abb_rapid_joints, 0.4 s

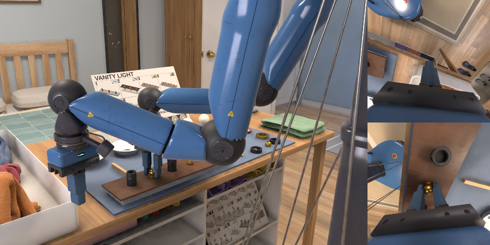R joints -42 21 71 0 -92 118, 441 107 852, 0 0 -100, 97 23 0, 24. L joints 35 2 111 0 -112 -35, 370 420 930, 0 0 -100, 0 100 0, 0. Torso joints 758. Base. Camera -226 811 1319, 58 -75 -31, -79 -61 0
T_ROB_R: MoveAbsJ [-41.7,21.1,70.7,0.2,-91.8,118.2], vmax, fine, tool0;
T_ROB_R: g_MoveTo 24.3;
T_ROB_L: MoveAbsJ [35.1,1.6,110.7,-0.2,-112.4,-35.1], vmax, fine, tool0;
T_ROB_L: g_MoveTo 0.0;
Set_torso [758.1];
Set_base [0.0,0.0,0.0];

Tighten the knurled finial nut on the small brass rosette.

T_ROB_R: MoveAbsJ [-41.7,21.2,70.7,0.2,-91.9,127.3], vmax, fine, tool0;
T_ROB_R: g_MoveTo 0.0;
Set_base [0.1,0.1,0.0];
